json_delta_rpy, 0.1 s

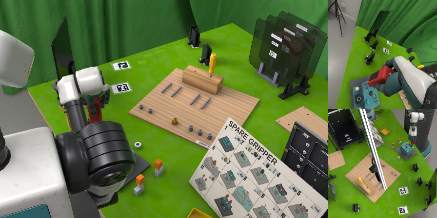R 500 -263 276, -1 0 -100, 95 -30 -1, 36, tips 14 22 124, 21 72 126, 4 74 126, -12 62 121, -28 67 109. Base. Camera -435 -99 1088, 69 -31 -66, -39 -92 3

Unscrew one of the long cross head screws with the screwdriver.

{"arm": {"grip": 0.22}}
